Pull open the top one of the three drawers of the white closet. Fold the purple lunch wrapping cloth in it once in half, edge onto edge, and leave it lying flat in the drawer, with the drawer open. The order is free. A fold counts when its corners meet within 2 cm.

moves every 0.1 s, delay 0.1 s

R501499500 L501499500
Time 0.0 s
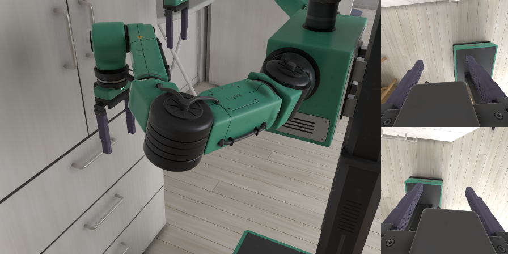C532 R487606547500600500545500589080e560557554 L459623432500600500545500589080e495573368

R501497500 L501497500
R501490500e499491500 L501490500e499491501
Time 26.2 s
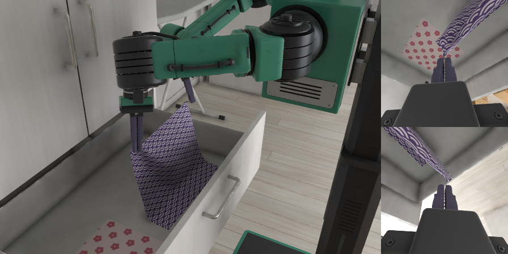C532 R497653533520597516468491594002e548566551 L461653461498597474595510530002e478566409

R489532505499499508500 L489532506507501504500
R497529501498500506500 L497529502506500502500
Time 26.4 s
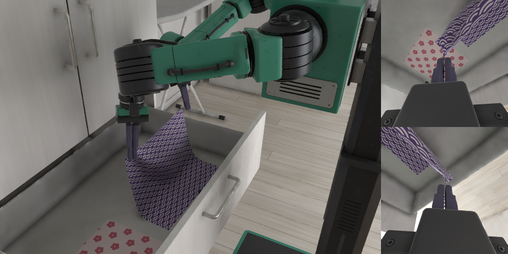C532 R494660535515598516468490594002e548569550 L458660463495598479595511530002e478569410

R508525496497500504500 L508525497505500500500
R517522491496500502500e508507504 L517522492504500498500
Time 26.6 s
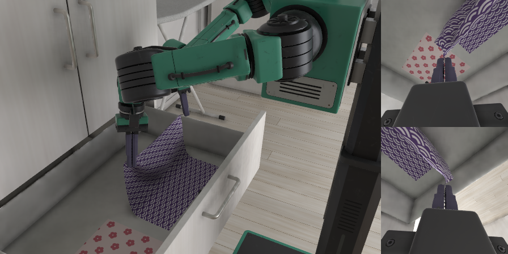C532 R495666534512598514468491594002e549572550 L459666462495598482595510530002e479572409

R522520488495500501500 L523520489503500496500e502506490
R523518488495501500500 L524519487502499495500e502505491
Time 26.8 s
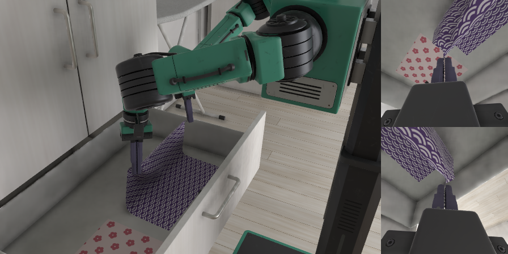C532 R500671532512599510468494595002e551573552 L464671460498599484595507530002e479574406

R522517489496501499500 L521516489502499496500
R518515490496500499500 L518514490502500496500
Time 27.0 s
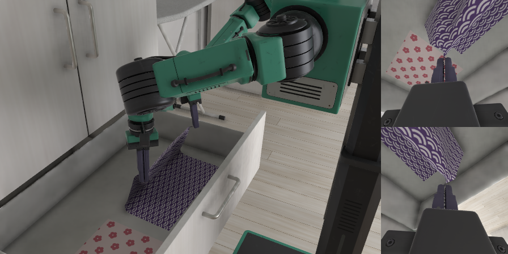C532 R504675529512599507469497595002e554575552 L468675458501599486595503531002e480575404

R513510493 L513510493501500497500
R509506496498500500500 L508506495
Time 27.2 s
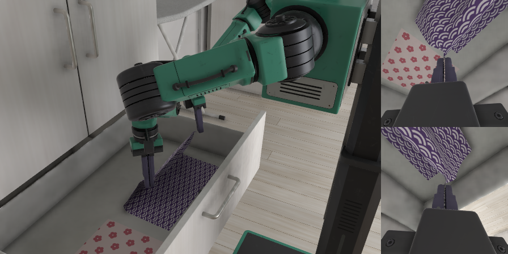C532 R507677528513599505469499595002e555576553 L471677456504599487595501531002e480576403

R504502498 L505502498500500499500
hold
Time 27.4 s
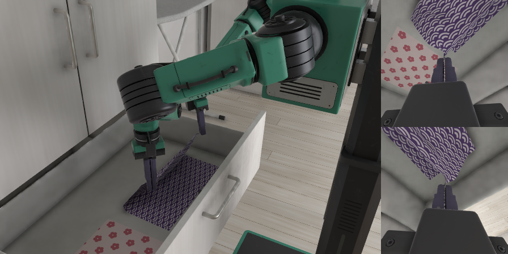C532 R508678527513599504469500595002e556576553 L472678456504599487595500531002e480577402

hold
hold
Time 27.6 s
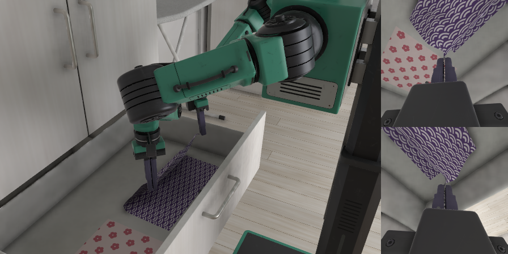C532 R508678527513599504469501595002e556576553 L472678456505599487595500531002e480577402

hold
hold
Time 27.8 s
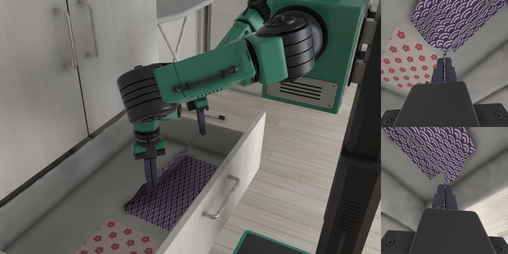C532 R508678527513599504469501595002e556576553 L472678456505599487595500531002e480577402

hold
hold
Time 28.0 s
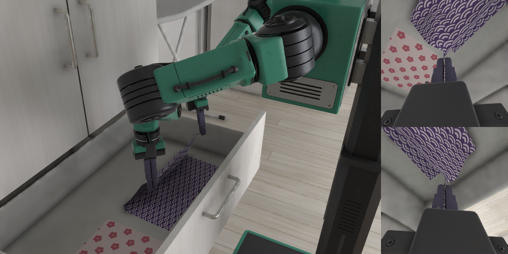C532 R508678527513599504469501595002e556576553 L472678456505599487595500531002e480577402

hold
hold
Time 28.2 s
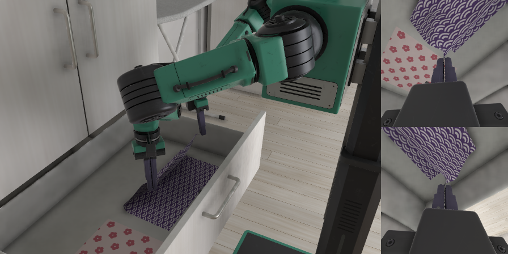C532 R508678527513599504469501595002e556576553 L472678456505599487595500531002e480577402

R504504498 L503504498
R508509496 L507509496
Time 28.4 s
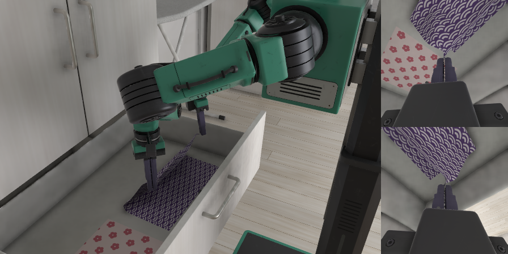C532 R509679527513599504469500595002e556577553 L472679455505599487595500531002e480577402

R513515493 L511516494
R516521491 L514521492
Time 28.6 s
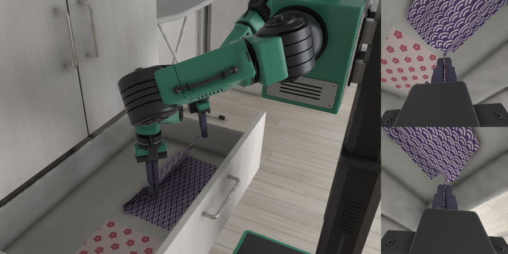C532 R511682526513599504469500595002e556578553 L475682454505599487595500531002e481579402

R518525490 L516524492
R518526490 L516526491
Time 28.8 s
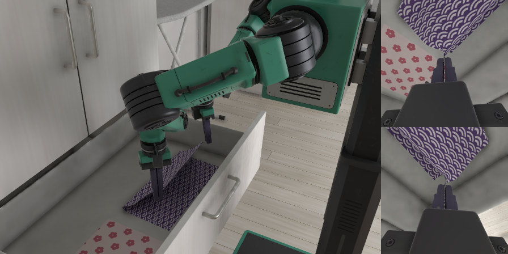C532 R515687524513599504469501595002e557582552 L478687453505599487595500531002e482582402

R515525491 L514526492
R513524493e497512492 L511524494
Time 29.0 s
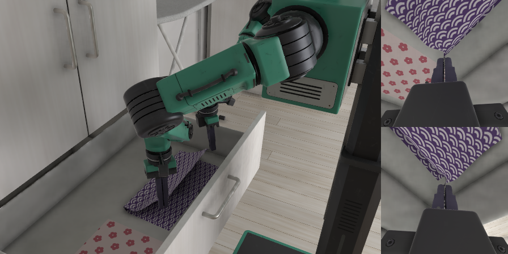C532 R518693522513599504469501595002e557585550 L481693451505599487595500531002e483585403

R510523494 L509523495
R508522495 L508522496
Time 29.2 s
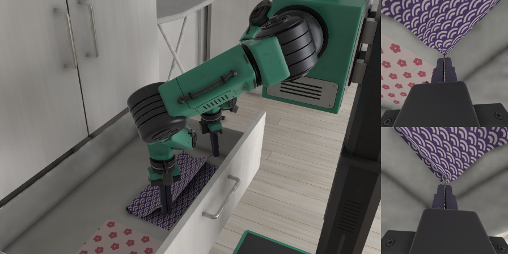C532 R520698520513599504469500595002e557587549 L483698450505599486595500531002e485588404

R507519497 L506519497e504509507
R505515498 L503515498501500501500
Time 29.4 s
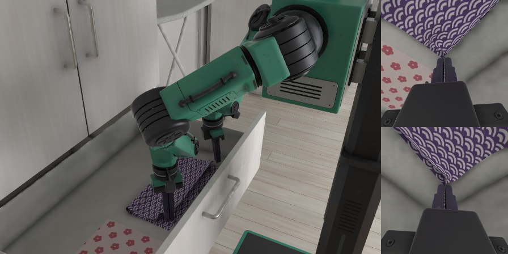C532 R522703520513599504469501595002e557590547 L484703449505599487595500531002e486590406

R503511498 L502511499
R502507499 L502506499
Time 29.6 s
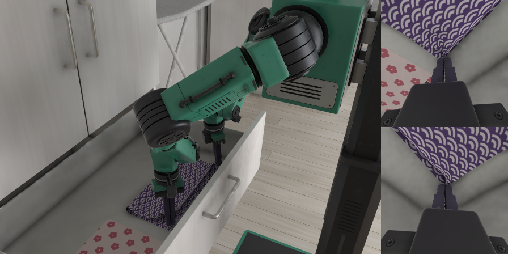C532 R523706519513599504469501595002e556592546 L485706449504599487595500531002e486591406

L501502499
L501500500
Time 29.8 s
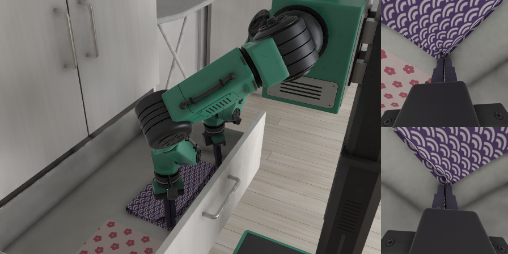C532 R523707519513599504469501595002e556592545 L485707449504599487595500531002e487592406

hold
hold
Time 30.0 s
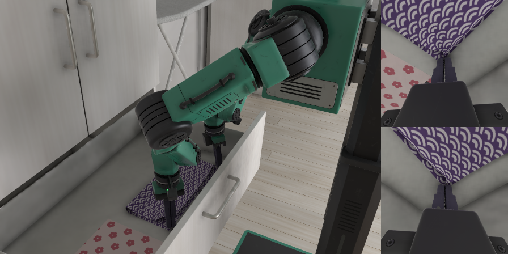C532 R523707519513599504469501595002e557592545 L485707449504599487595500531002e487592407

R500499499501500500510 L501499500500500500510
R500498499501500500522 L501498500500500500522
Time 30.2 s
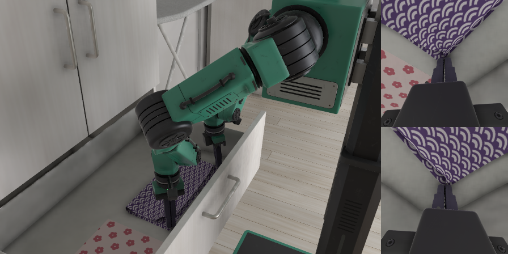C532 R523706519513599504469500595009e556592545 L485707449504599487595500531002e487592407

R501498500500500500500
R501498500 L500498499
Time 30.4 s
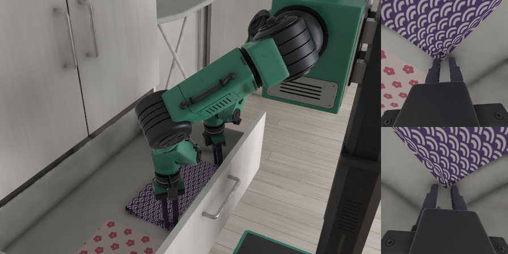C532 R523706519513599504469500595024e556592545 L485706449504599487595500531024e487592406

R501498500 L500498499
R500498500 L500498500
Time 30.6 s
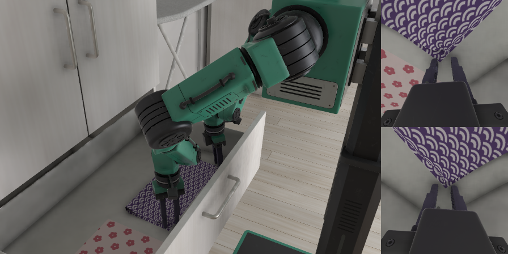C532 R523706519513599504469500595024e557592546 L485706449504599487595500531024e487591406

R500498500 L500498500
R500497499 L501497500
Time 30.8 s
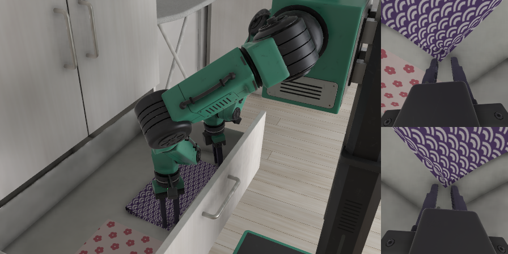C532 R523706519513599504469500595024e557592546 L485706449504599487595500531024e486591406

R501491500 L501491499
R500484500500500500505 L500484500500500500505
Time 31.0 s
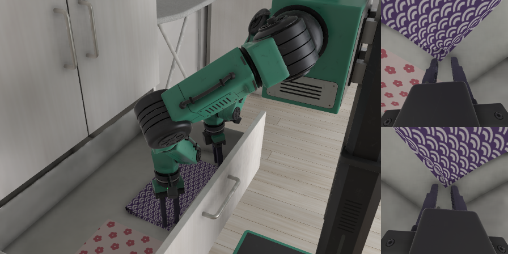C532 R523704519513599504469500595024e557591547 L485704449504599487595500531024e486591405

R499475499 L500475501
R499468499500500500514 L500468502500500500509
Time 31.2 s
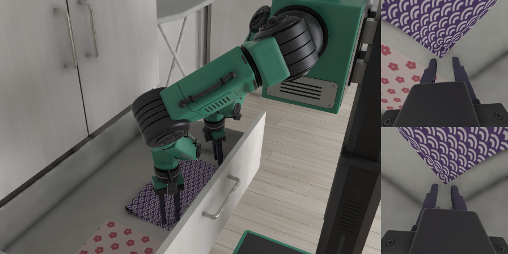C532 R522699519513599504469500595029e558588549 L485699449504599487595500531029e485588403

R497460499e503478513 L499460503e492478490
R497456498500500500508e503475513 L500455504499500500508
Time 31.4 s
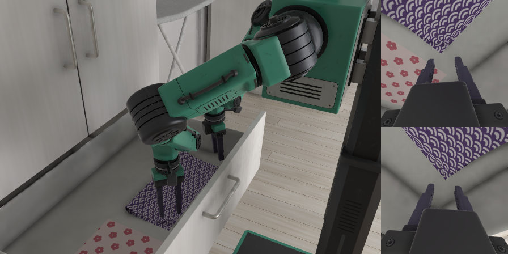C532 R521691519512599504469500595038e559583552 L484691450504599488595500531038e483583400

R497456498 L500456504
R497459499500500499500 L500460503
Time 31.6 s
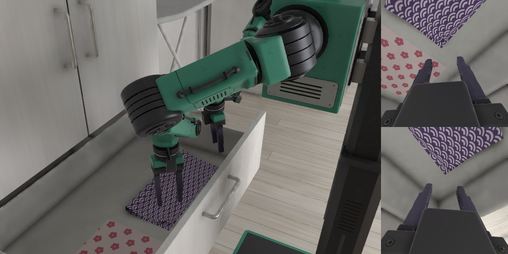C532 R521681519512599504469500595046e560578555 L484681451504599487595501531046e482578398

R498469499 L500470502
R499481498 L500481501
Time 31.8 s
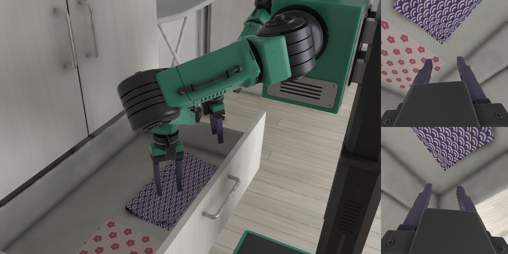C532 R520674519512599504469500595046e562575556 L484674451504599487595501531046e481575396

R500491499 L500490501
R500497500500500500503 L501497500500500499503
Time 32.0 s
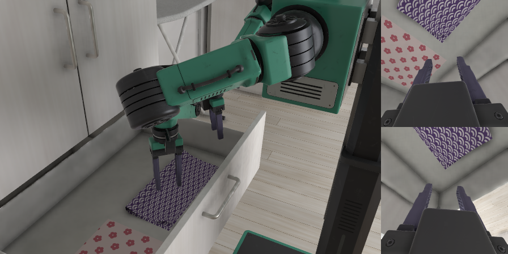C532 R520672518513599504469500595046e562574557 L484672452504599487595500531046e481574395

hold
hold
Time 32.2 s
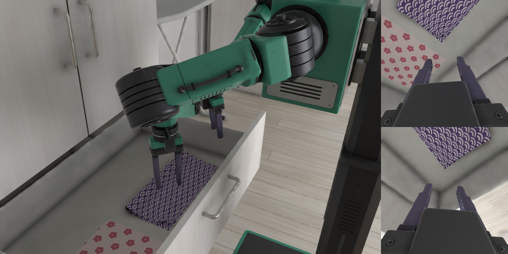C532 R520672519513599504469500595049e562574557 L484672452505599487595500531049e481574395

hold
hold
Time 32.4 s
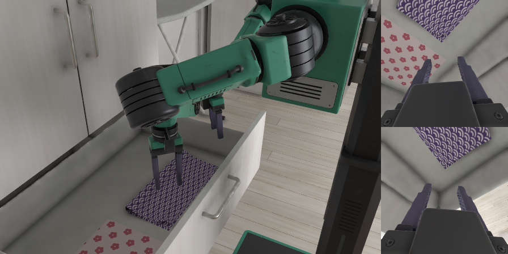C532 R520672518513599504469500595049e562574557 L484672452505599487595500531049e481574395

hold
hold
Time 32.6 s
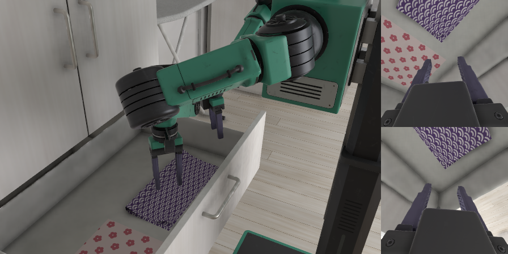C532 R520672518513599504469500595049e562574557 L484672452505599487595500531049e481574395

hold
hold
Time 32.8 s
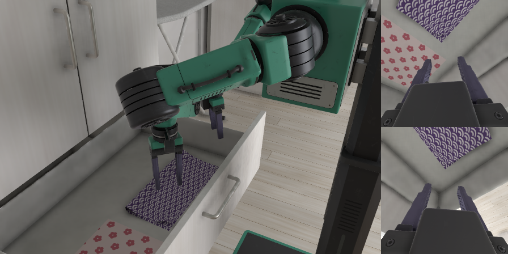C532 R520672518513599504469500595049e562574557 L484672452505599487595500531049e481574395

hold
hold
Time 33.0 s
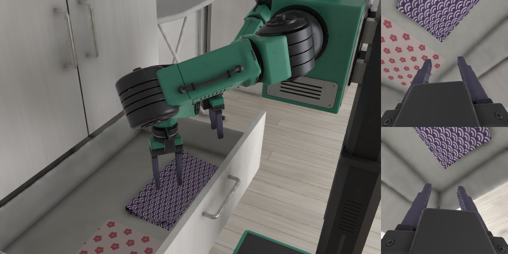C532 R520672518513599504469500595049e562574557 L484672452505599487595500531049e481574395

hold
hold
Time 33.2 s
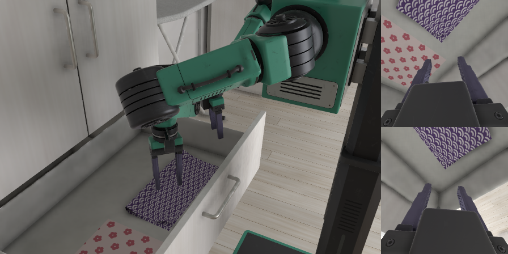C532 R520672518513599504469500595049e562574557 L484672452505599487595500531049e481574395

hold
hold
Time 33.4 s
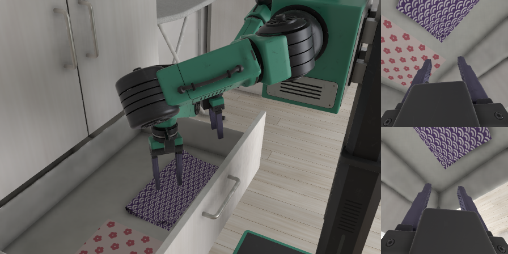C532 R520672518513599504469500595049e562574557 L484672452505599487595500531049e481574395

hold
hold
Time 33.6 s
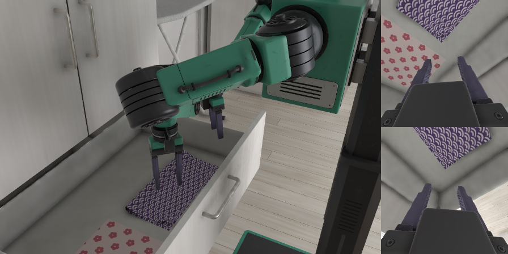C532 R520672518513599504469500595049e562574557 L484672452505599487595500531049e481574395

done
